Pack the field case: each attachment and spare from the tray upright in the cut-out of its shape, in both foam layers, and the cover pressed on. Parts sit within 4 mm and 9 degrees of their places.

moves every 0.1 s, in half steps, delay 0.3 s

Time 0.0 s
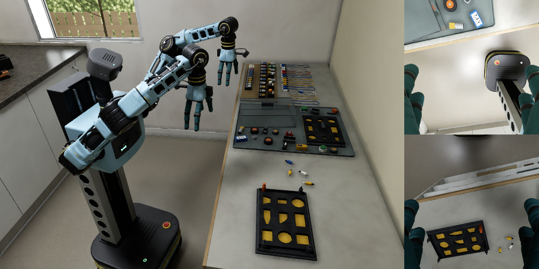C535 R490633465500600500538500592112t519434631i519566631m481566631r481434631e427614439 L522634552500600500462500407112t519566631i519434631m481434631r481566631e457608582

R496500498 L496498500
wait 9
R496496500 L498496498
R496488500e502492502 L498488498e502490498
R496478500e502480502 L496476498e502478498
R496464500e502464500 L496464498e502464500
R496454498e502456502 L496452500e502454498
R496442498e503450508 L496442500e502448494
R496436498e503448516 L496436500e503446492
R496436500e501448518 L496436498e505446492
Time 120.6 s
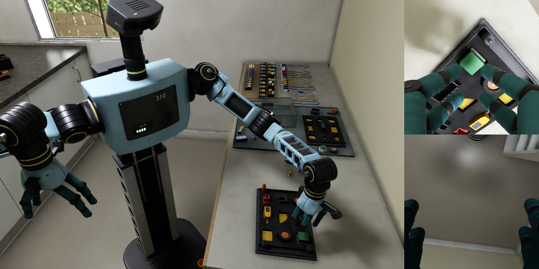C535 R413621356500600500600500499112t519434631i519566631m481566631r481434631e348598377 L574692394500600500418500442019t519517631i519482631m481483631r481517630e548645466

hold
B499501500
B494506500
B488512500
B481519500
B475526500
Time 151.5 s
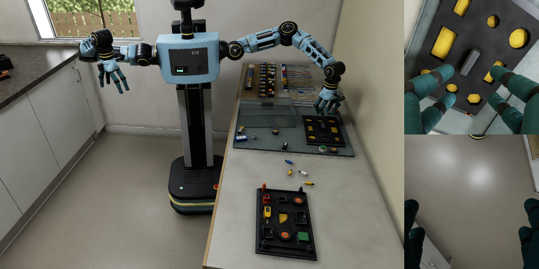C535 R390639550500600500581500442112t519434631i519566631m481566631r481434631e349616605 L642689554501600500406501467038t518527631i519473631m481473631r481527631e600608615

hold
hold
hold
hold
L502498504i500501500m500501500r500499500
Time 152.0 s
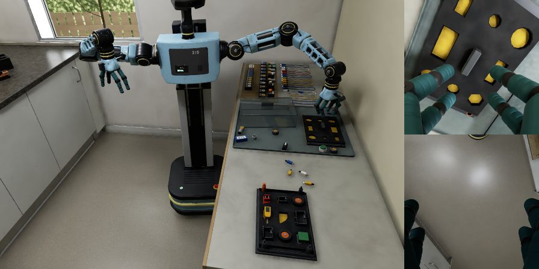C535 R391638550500600500582500442112t519434631i519566631m481566631r481434631e349616605 L643689555500600499406500467038t518527631i519473631m481473631r481527631e600609614

L507500512t500496500i500505500m500505500r500495500
L512502525
L523504540500500498500i500505500m500505500
L533504552t500496500i500505500m500505500r500495500
L544506569t500496500
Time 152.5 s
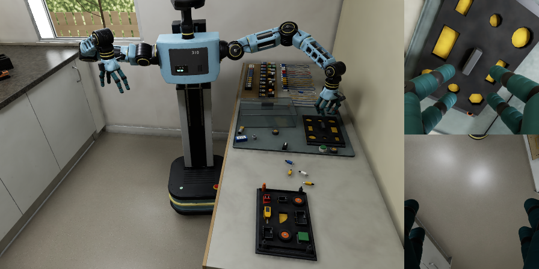C535 R391638550500600500582500442112t519434631i519566631m481566631r481434631e349616605 L643689556500600500406500467034t518526631i519475631m481475631r481525631e600609615

L551508584502500498500
L558510594502500496500t500499500i500503499m500503499r500497499
L562512600t500495498i500509497m500509497r500491497
L567512605502498496500t500499500i500503499m500503499r500497499
L569512605502498496500t500495499i500509498m500509498r500491498
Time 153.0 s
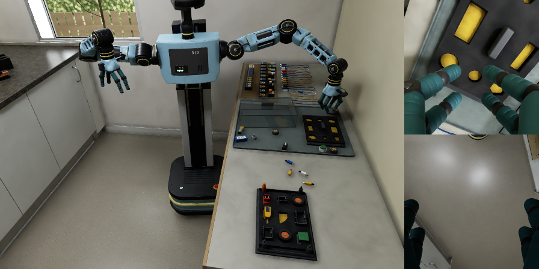C535 R391638550500600500582500442112t519434631i519566631m481566631r481434631e349616605 L652691569501600500406501467023t518520631i519481631m481481631r481519631e600607618

L568510599t500503502i500497502m500497502r500503502
L560510590502500496500t500501501i500495502m500495502r500505502
L547522573m500494502r500506502
L534536556502500496500i500496501
L518544533
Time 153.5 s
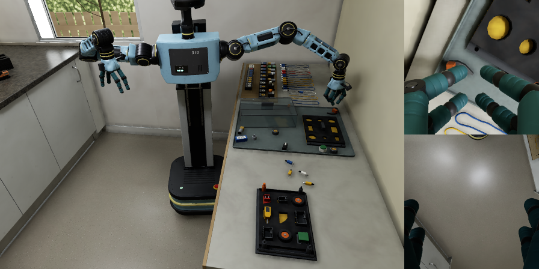C535 R391638550500600500582500442112t519434631i519566631m481566631r481434631e349616605 L665694589503600500406503466013t518517630i519488629m481488629r481512629e600609621

L507544516
L500536506
L498526502
hold
L498504502
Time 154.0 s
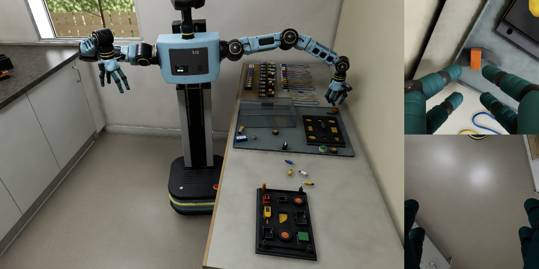C535 R391638550500600500582500442112t519434631i519566631m481566631r481434631e349616605 L673701601505600501406505466021t518519631i519482631m481482631r481518631e602617619

hold
hold
hold
hold
hold
L496496502
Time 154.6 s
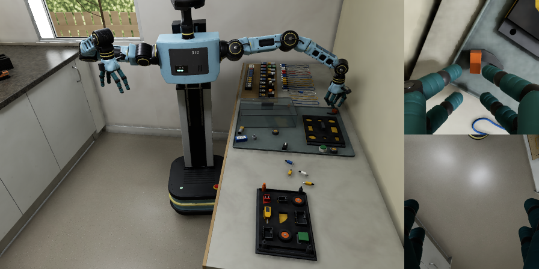C535 R391638550500600500582500442112t519434631i519566631m481566631r481434631e349616605 L673705601505600502406505466021t518519631i519482631m481482631r481518631e602619618

L494496502
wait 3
L498504498
L498510496
L498518494
L498522496
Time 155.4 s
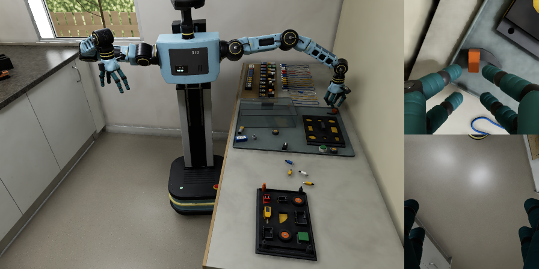C535 R391638550500600500582500442112t519434631i519566631m481566631r481434631e349616605 L672704601505600502406505466021t518519631i519482631m481482631r481518631e602618619

L498522498
L498518500
L498514502
L498510502
hold
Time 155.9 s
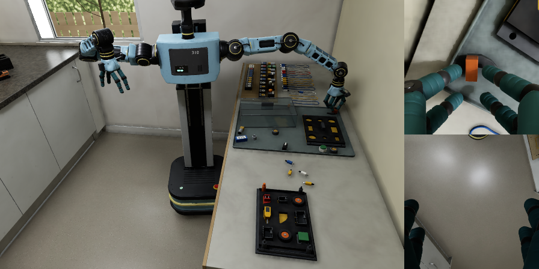C535 R391638550500600500582500442112t519434631i519566631m481566631r481434631e349616605 L672709600505600502406505466021t518519631i519482631m481482631r481518631e602621617

hold
hold
Lt501495500i500505500m500505500r500495500
hold
Li500505500m500505500r500495500
Lt500495500i500505500m500505500r500495500
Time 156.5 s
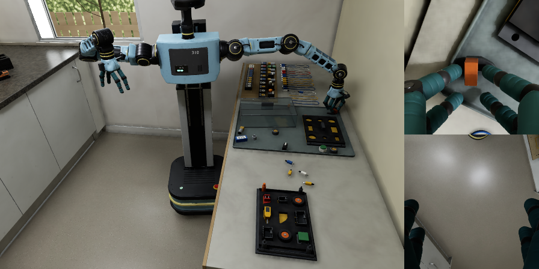C535 R391638550500600500582500442112t519434631i519566631m481566631r481434631e349616605 L672711600505600502406505466021t518519631i519482631m481482631r481518631e603622617

Lt500497500i500501500m500502500r500498500
Lt500496498i500508497m500507497r500493497
Lt500492496i500515493m500513494r500487494
Lt500488494i500521490m500517491r500483491
Li500519491m500513493r500487493
